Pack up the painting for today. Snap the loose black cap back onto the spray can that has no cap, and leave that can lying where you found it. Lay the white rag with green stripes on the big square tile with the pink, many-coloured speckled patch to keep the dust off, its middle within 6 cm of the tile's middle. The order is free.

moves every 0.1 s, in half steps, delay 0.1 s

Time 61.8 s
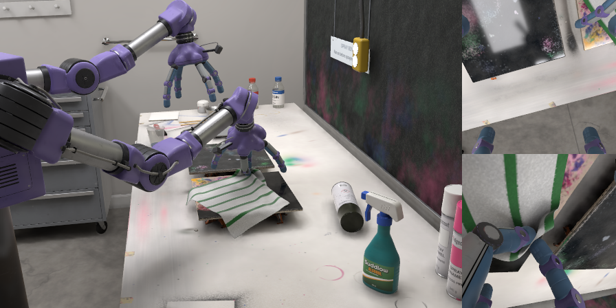C519 R509651651506590542516457589000t500481680i616500677m500498673r385500677 L465597685512599495560489421195t500610679i610500679m500390679r390500679

hold
R501502498
hold
hold
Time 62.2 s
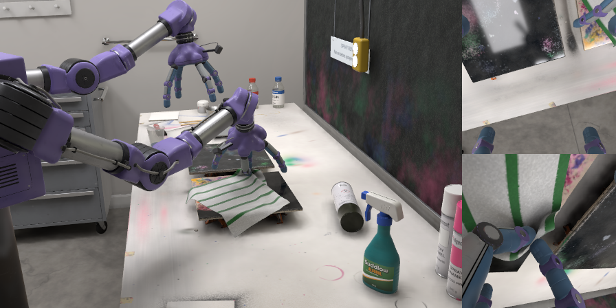C519 R509651651506590543516457589000t500481680i616500677m501498673r385500677 L465597685512599495560489421195t500610679i610500679m500390679r390500679

hold
hold
hold
hold
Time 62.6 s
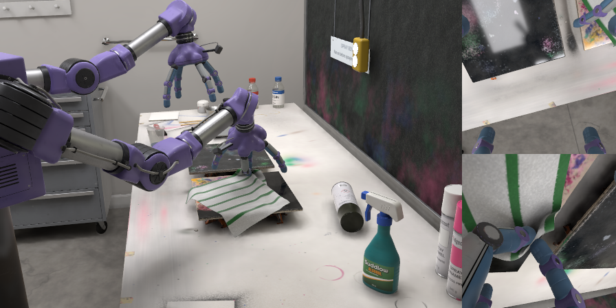C519 R509651651506590543516456589000t500481680i616500677m501498673r385500677 L465597685512599495560489421195t500610679i610500679m500390679r390500679

hold
hold
hold
hold
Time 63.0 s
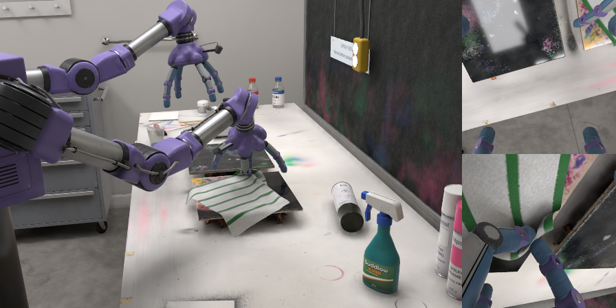C519 R509651651506590543516457589000t500481680i616500677m500498673r385500677 L465597685512599495560489421195t500610679i610500679m500390679r390500679

hold
hold
hold
hold
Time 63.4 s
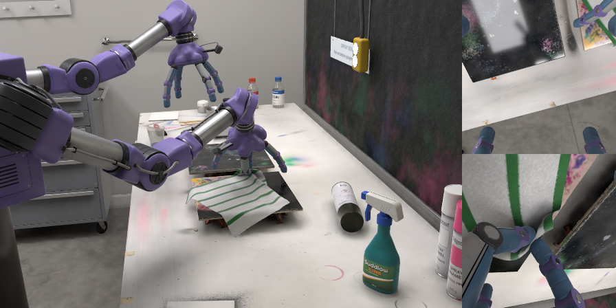C519 R509651651506590543516457589000t500481680i616500677m500498673r385500677 L465597685512599495560489421195t500610679i610500679m500390679r390500679

hold
hold
hold
hold
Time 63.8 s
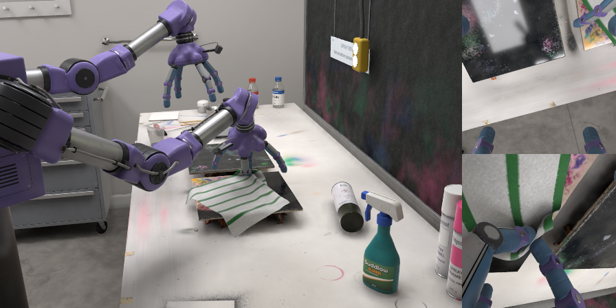C519 R509651651506590543516457589000t500481680i616500677m500498673r385500677 L465597685512599495560489421195t500610679i610500679m500390679r390500679

hold
hold
hold
hold
